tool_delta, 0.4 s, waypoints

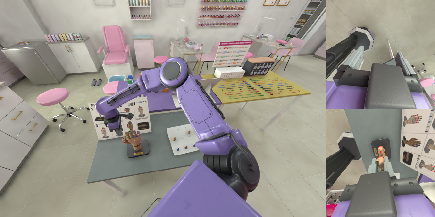R -249 546 356, 1 100 0, -23 0 97, 21. L -492 431 -190, 0 100 0, -75 0 66, 94. Head -42 45. Camera 800, 0 71 71, 100 0 0

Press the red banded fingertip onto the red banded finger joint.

R500500526500501500479 L499500499 E504501
